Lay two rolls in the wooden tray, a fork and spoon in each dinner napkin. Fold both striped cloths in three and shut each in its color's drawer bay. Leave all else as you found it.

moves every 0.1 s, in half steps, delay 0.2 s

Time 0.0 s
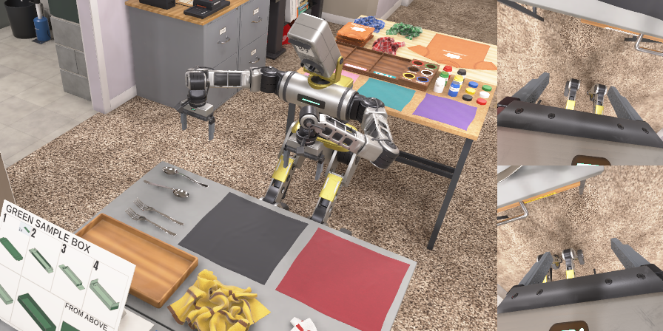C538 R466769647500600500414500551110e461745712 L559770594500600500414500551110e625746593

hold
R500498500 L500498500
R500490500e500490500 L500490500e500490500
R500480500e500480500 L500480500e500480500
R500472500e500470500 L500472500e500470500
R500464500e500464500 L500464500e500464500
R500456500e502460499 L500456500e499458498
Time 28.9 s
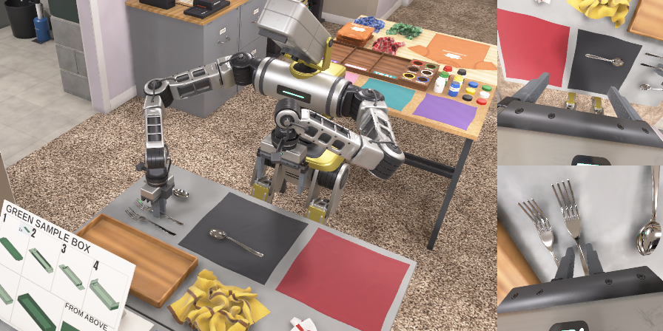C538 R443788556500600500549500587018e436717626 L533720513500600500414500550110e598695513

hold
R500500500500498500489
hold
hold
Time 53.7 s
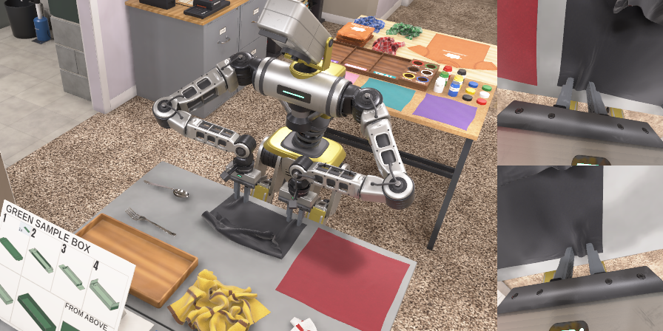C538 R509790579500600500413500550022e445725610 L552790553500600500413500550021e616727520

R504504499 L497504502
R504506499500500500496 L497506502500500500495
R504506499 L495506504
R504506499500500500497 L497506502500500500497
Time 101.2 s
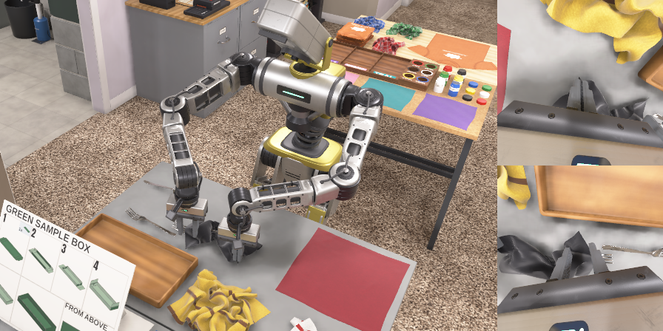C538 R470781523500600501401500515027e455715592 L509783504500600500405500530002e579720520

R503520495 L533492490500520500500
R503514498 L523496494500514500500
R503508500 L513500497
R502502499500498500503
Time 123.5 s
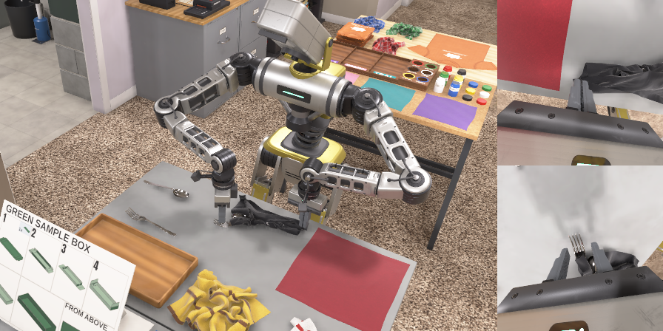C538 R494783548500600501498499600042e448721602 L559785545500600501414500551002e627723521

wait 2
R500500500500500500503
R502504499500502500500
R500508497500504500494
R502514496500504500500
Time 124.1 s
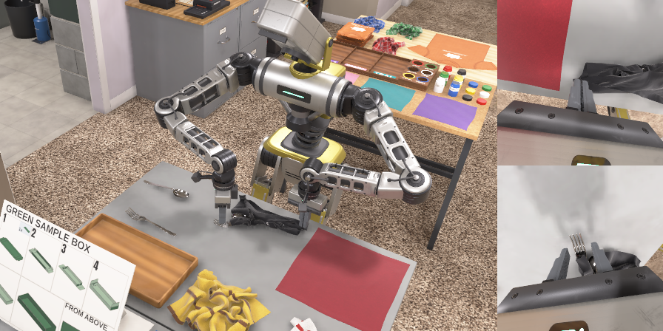C538 R494783548500600501499499600045e448721602 L559785545500600501414500551002e627723521

R502520496500504500500
R503522498
R502520499
R500514500
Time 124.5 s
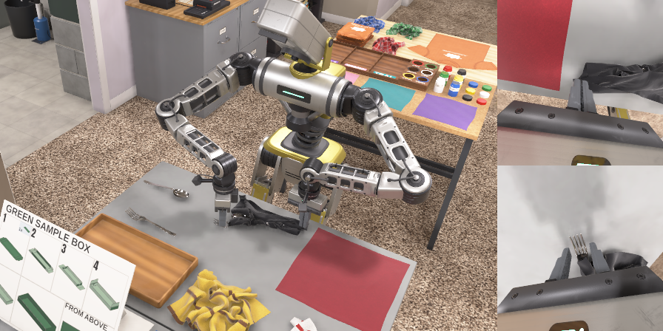C538 R495787547500600501501499600036e449723602 L559785545500600501414500551002e627723521

R500510500
R500506500
hold
hold
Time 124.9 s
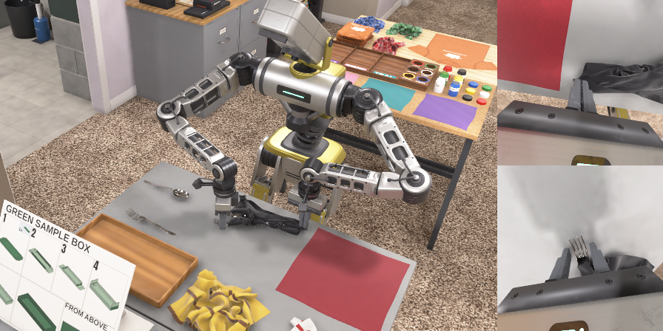C538 R495789547500600501501499600036e449724602 L559785545500600501414500551002e627723521

R500500500500502500464
hold
hold
hold
hold
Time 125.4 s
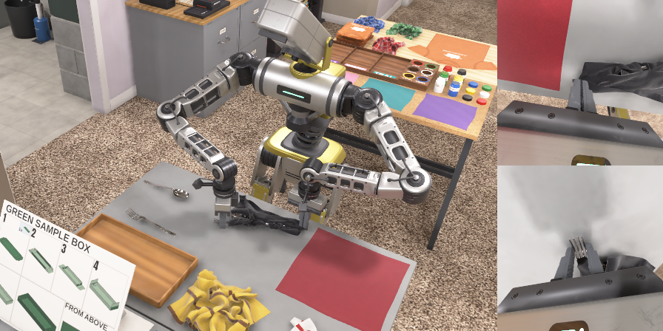C538 R495789547500600501502499600023e449724602 L559785545500600501414500551002e627723521

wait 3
R498500501
R496500501
R493500501
R490498500
R487498500
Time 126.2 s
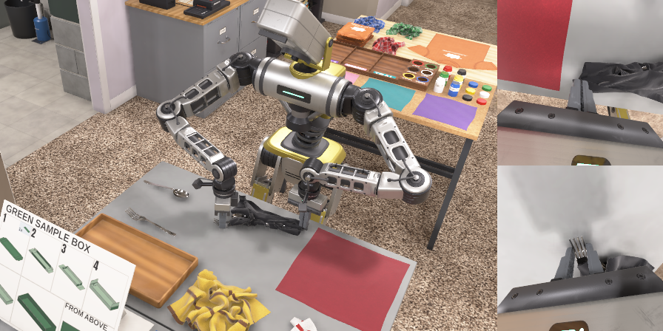C538 R494789547500600501502499600023e449724602 L559785545500600501414500551002e627723521

R487498500
R489498499
R490498500
R490498500
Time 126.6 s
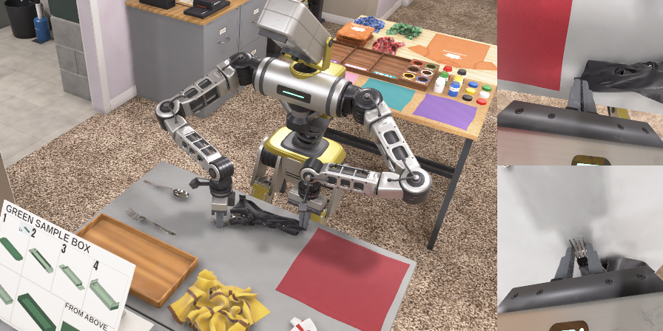C538 R491789547500600501502499600023e448724603 L559785545500600501414500551002e627723521

R488498501
R488498501
R490500500
R489500499
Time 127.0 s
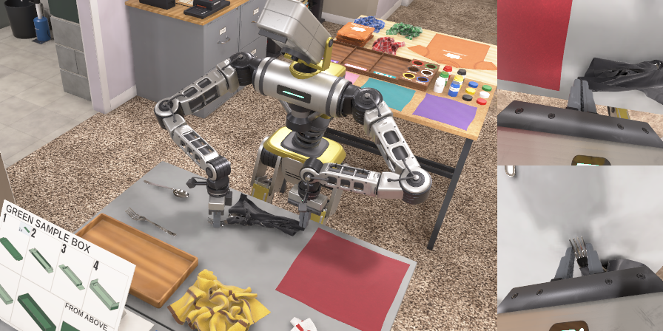C538 R489789547500600501502499600023e447723605 L559785545500600501414500551002e627723521

R487500500
R488500501
R488500501
R487500500
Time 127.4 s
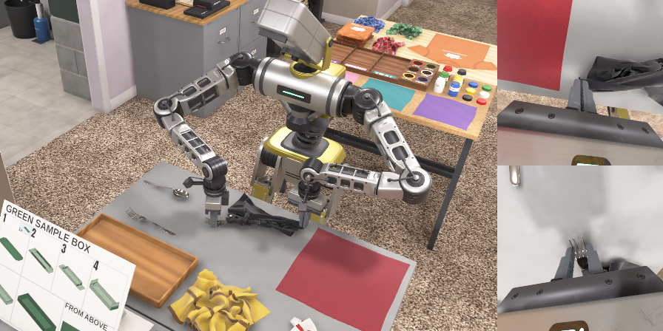C538 R487789547500600501502499600023e446723606 L559785545500600501414500551002e627723521

R487500500
R487498500
R486498501
R486500501500502500500
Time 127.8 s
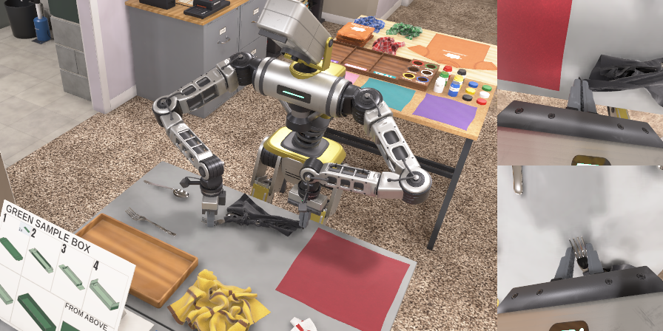C538 R484789547500600501502499600023e445722607 L559785545500600501414500551002e627723521

R486500501
R486500501
R486500501
R486500501500502503500
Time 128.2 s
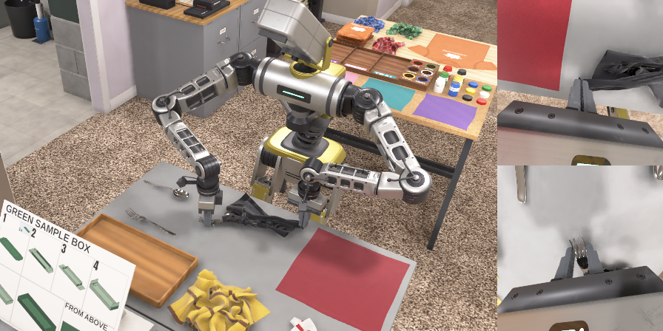C538 R482788548501600501503499600023e444722608 L559785545500600501414500551002e627723521

R488500501
R487500503
R486500501500502500500
R486500501
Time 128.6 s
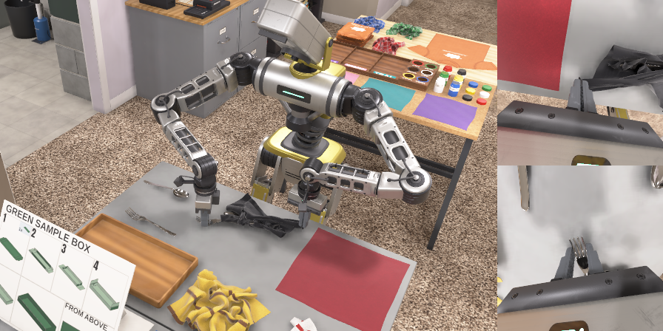C538 R480788548500600500504500600023e444722609 L559785545500600501414499551002e627723521

R484502502
R484500502
R484500502501502502500
R483500501
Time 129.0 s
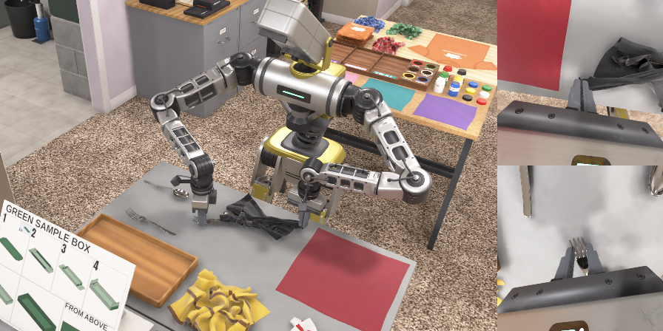C538 R477788548501600500505500600023e443721611 L558785545500600501414499551002e627723521

R483500501500502503500
R481500502500504503500
R484500502
R486500501
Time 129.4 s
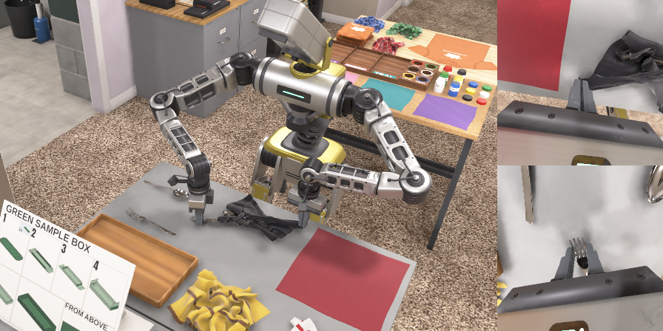C538 R475788548501600500506499600023e442721612 L558785545499600501414499551002e627723521

R484500500500502503500
R483500501
R483500501500504503500
R483500501
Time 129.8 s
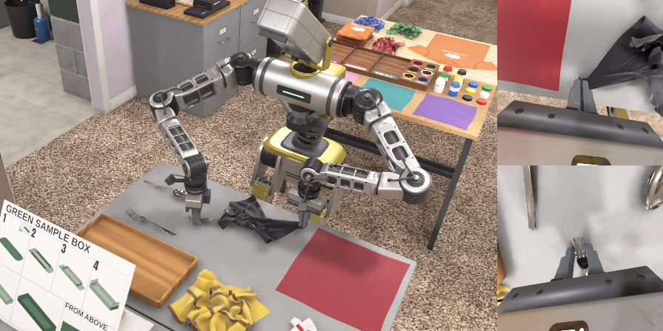C538 R473788549500600500508499600023e442721613 L558785545499600500414499551002e627723521

R481500502
R481500502501504502500
R478500502
R480500503500504503500
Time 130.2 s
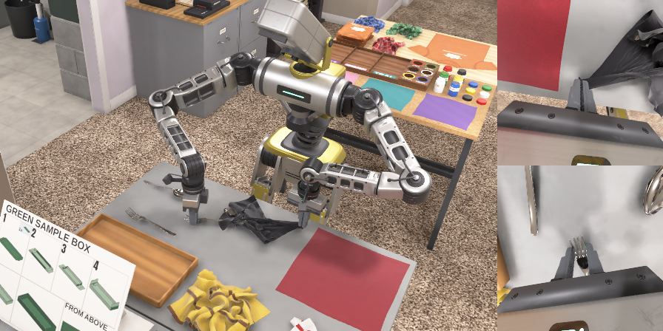C538 R471788549501600500509499600023e441721614 L558785545499600500414499551003e627723521

R480500503
R478500502500504503500 L508502501500502497490
R478500502500506503500
R502500499500500500500 L500500500500500500500
